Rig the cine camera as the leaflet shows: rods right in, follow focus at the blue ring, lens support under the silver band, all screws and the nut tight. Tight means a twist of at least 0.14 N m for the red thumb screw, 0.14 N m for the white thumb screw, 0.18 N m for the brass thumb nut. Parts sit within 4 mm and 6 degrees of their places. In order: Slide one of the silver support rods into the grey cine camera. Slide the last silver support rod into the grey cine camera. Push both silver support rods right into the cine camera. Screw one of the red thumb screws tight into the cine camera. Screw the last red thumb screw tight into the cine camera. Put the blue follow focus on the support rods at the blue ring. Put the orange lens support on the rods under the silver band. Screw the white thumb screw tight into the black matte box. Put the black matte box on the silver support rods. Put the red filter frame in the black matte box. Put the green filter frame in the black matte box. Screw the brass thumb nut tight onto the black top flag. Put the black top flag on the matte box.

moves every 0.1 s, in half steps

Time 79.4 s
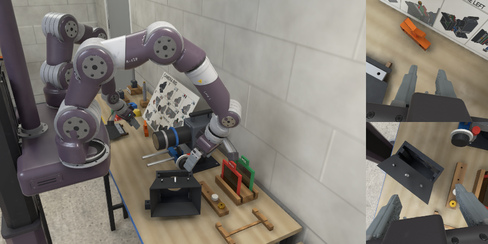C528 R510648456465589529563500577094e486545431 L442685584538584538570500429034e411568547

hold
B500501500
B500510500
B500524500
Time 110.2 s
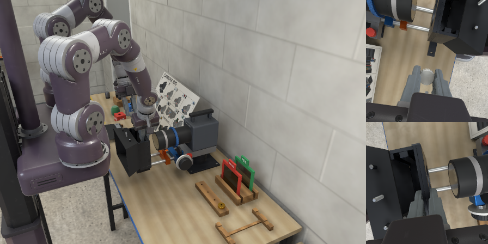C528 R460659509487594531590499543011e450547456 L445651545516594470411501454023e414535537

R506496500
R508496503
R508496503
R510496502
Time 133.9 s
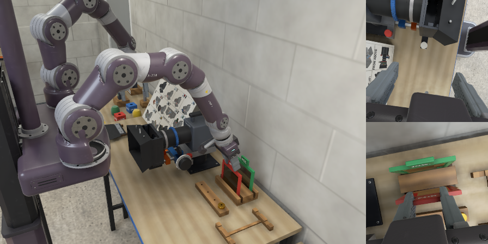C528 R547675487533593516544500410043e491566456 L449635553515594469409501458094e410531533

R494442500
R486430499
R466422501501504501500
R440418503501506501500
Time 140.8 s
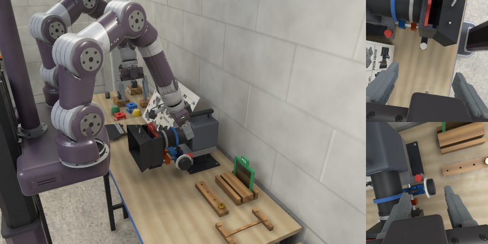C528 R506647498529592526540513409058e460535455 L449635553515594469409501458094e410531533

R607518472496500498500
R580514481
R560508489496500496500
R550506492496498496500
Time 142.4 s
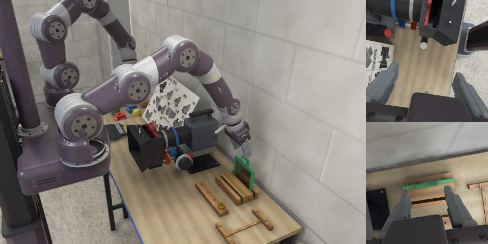C528 R556664492532593517544501410058e496559458 L449635553515594469409501458094e410531533

R506518500
R513536505
R517548506499500499500
R518548508
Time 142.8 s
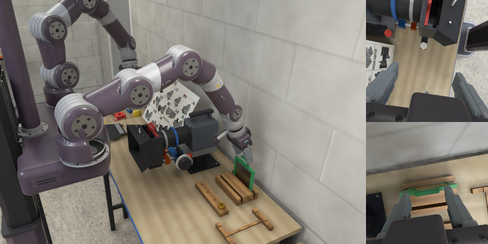C528 R559672493533593516544500410058e498566459 L449635553515594469409501458094e410531533

R513538505
R506522503501500499500
R500508500
hold
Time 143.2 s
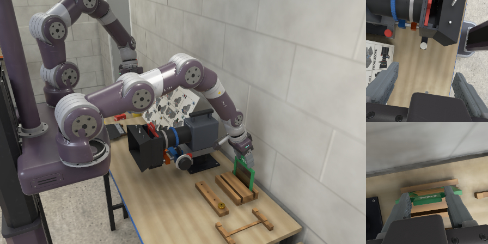C528 R560676494533593516544500410058e500572460 L449635553515594469409501458094e410531533

hold
hold
R499498499500500500472
hold
hold
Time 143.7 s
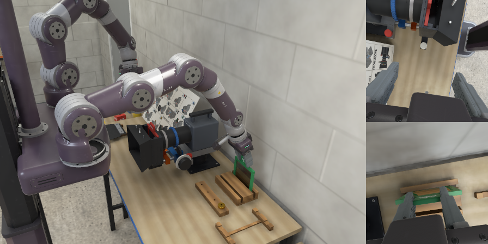C528 R560676494533593516544500410043e500572460 L449635553515594469409501458094e410531533

hold
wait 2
R499480499
R499460499
R496440498
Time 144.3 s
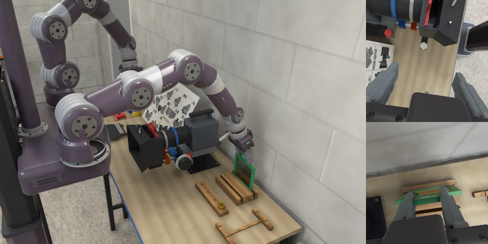C528 R560671494533593517544500410043e499569460 L449635553515594469409501458094e410531533

R489430497
R468424497501502501500
R442420496503506500500
R422412495503508500500
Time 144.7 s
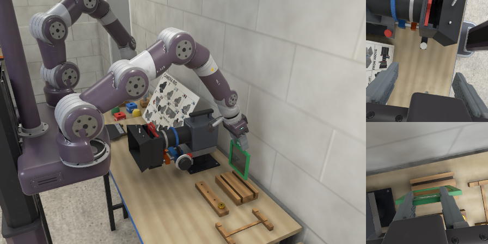C528 R554657493534593517542501409043e493553458 L449635553515594469409500458094e410531533

R414406495503508503500
R410404493501508504500
R411404492501508504500
R413404493503508503500
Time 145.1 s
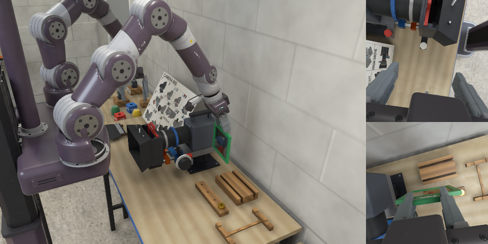C528 R534634492534593517536504407043e477533454 L449635553515594469409500458094e410531533

R411404494503510503500
R411404494503510503500
R411406494503508503500
R405412500503506503500
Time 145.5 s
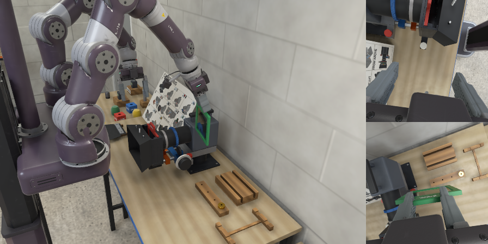C528 R515614491534593517530506405043e458518446 L449635553515594469409500458094e410531533

R398424507
R390450525499500501500
R385478540499496501500
R387506554497490500500
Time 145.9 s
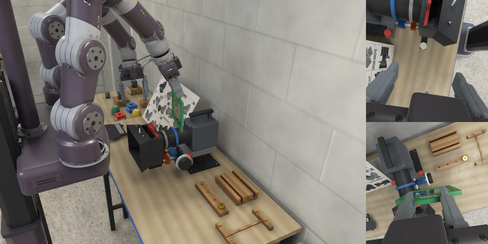C528 R492605498534593516531505405043e443513439 L449635553515594469409500458094e410531533

R392528560496486498500
R395538563494484500500
R401540560496484501500
R421542550497488500500
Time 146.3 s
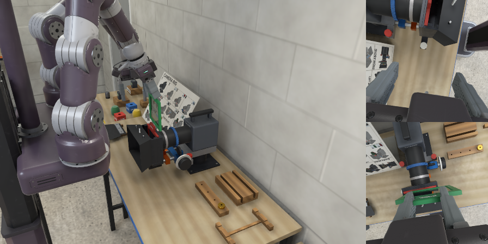C528 R471613511534593515541500409043e439515448 L449635553515594469409501458094e410531533

R443544536500492500500
R466542522500496500500
R484534512
R493520504
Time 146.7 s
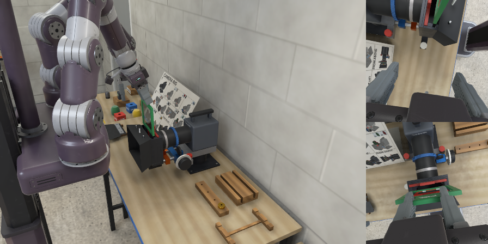C528 R465622515534593515543499410043e437519457 L449635553515594469409501458094e410531533

R497506500501498501500
hold
R499498496500500500500
hold
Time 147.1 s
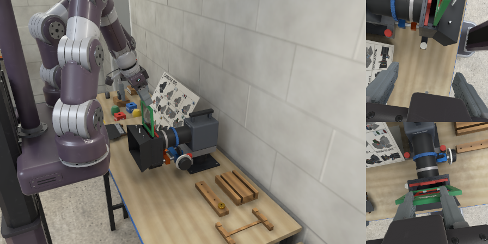C528 R464622516534593516544500410043e437519458 L449635553515594469409501458094e410531533

R499496499
R497498500
R496500498
R497504497
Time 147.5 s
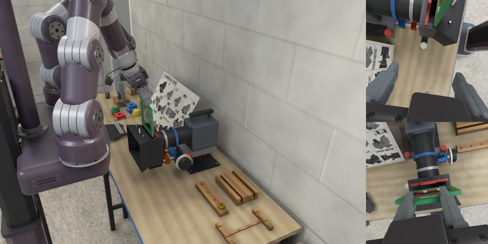C528 R464623516534593516544499410043e437519458 L449635553515594469409501458094e410531533

R499506496
R500506497
R500506497
R499508496
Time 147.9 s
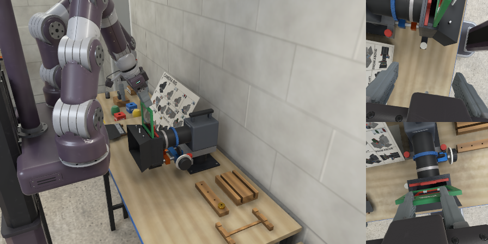C528 R464624516534593516544499410043e437520459 L449635553515594469409501458094e410531533

R499510496
R497510497
R497508497
hold
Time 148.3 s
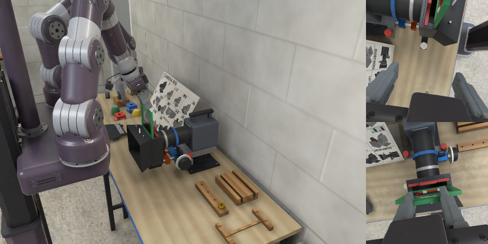C528 R464627516534593516544499410043e437521461 L449635553515594469409501458094e410531533

hold
hold
R500512497
R500530497
R501544499
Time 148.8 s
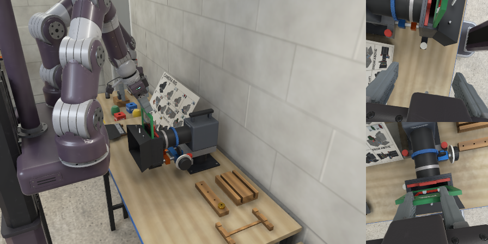C528 R464631516534593516544499410043e438522463 L449635553515594469409501458094e410531533

R501550499
R500552497500500500500
R500554497
R502554496
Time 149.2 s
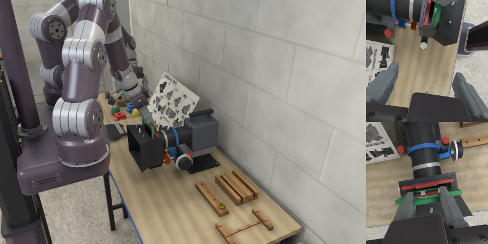C528 R464642516534593515544499410043e439529471 L449635553515594469409501458094e410531533

R502550496
R499538496
R500526497
R500518497
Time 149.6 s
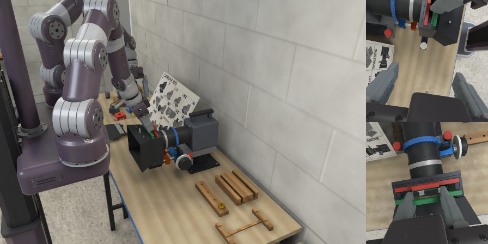C528 R465651516534593515544499410043e440535477 L449635553515594469409501458094e410531533

R500512497
hold
R500500497
hold
hold
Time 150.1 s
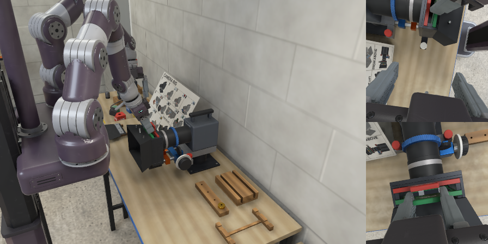C528 R465653516534593515544499410043e440536478 L449635553515594469409501458094e410531533

R500500497500500500514
R500500497500500500512
hold
hold
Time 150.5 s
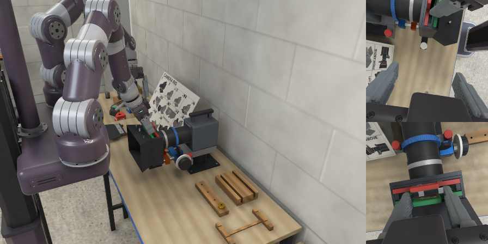C528 R465653516534593515544499410055e440536478 L449635553515594469409501458094e410531533

R497488497 L496504504501498501500
R495468494e496492493 L487514515503498503500e506502519
R510456478494494500500e503468468 L476530533504498504500e508508533
R539456451486486499500e523462457 L465548554508496506500
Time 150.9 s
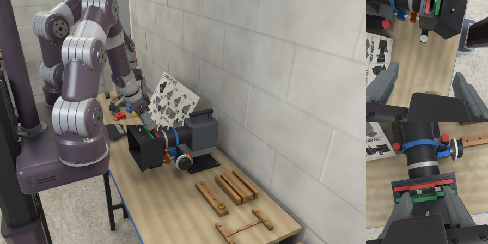C528 R466646513533593514547497412055e440532474 L446640559513595471410499457094e411532537

R569462424479478500500 L457564569510494508460
R585466409474476502500 L451572577511494509460
R594480404473476503483 L448576583514496509460
R597496404473476509500 L446578587517498509473
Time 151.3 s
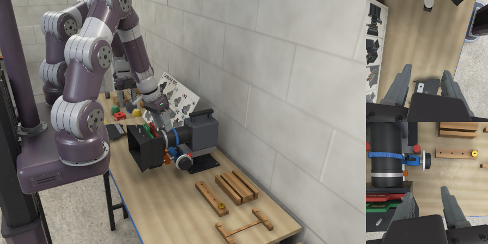C528 R485641495529596503562484423038e451525464 L435656576508597479411497454037e412542550

R595518408474476513500 L445578588518500508500
R593542415475474517500 L445578588520500507500
R590564426479472519500 L445576588521502505500
R585578436483468520500 L445576588521504505500
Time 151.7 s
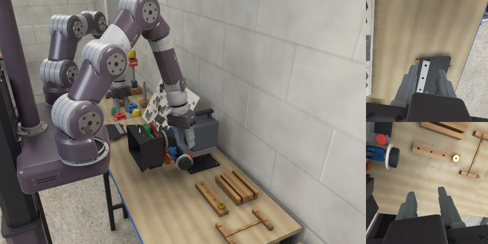C528 R504652479515599493579484441038e469531461 L424673596504599490411499455034e409556563

R581588440489464521500 L449574581521504505500
R579590444495460521500 L454568571518504505500
R580590446501458518500 L465558551515504505500
R582592447506458513500 L482546525
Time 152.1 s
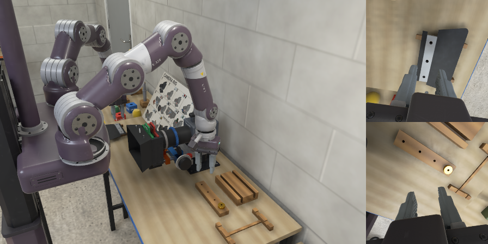C528 R521671468501600493594497467038e491548457 L416688609501600500410501457034e405570571

R577590451510458508500 L493528507504500502500
R570584455511460503500 L497510500
R553570466508468500500
R528554480504482499500
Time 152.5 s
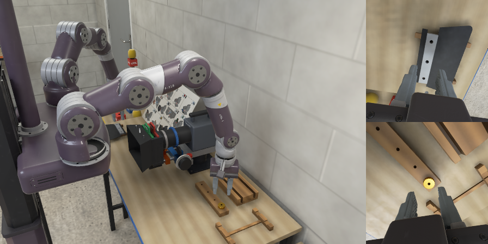C528 R534688460498600500600502492038e504567449 L415691610500600501410501457034e405574572

R509534492
R500516497
hold
hold
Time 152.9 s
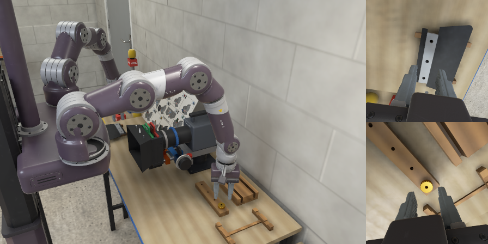C528 R535691460499600500600501493038e505571448 L415691610500600501410501457034e405574572

R500498497
hold
hold
R500498497
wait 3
R497516497 L499510499
R497536497 L499524499
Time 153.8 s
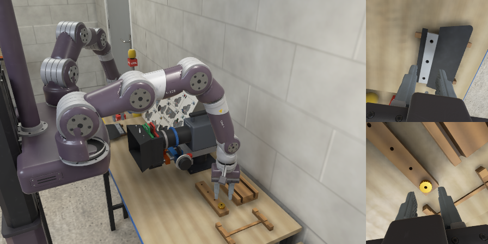C528 R535692460499600500600501493038e505572448 L415692610500600501410501457034e405575572

R497548497 L499538499
R497548497 L499546499499502499500
R499536499 L500544497
R499520499 L499534496
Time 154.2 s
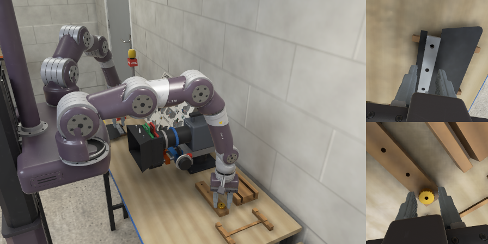C528 R534702460498600500600502493038e507581449 L415701610501600500409501458034e405583574

R497508497 L499522499
L499512499
hold
hold
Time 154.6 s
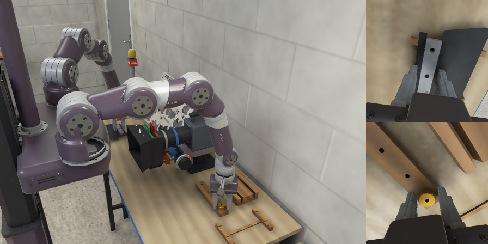C528 R534703460499600500600501493038e507582449 L415705610501600500409501458034e405587575

R499500499500500500479
hold
R500498497
hold
hold
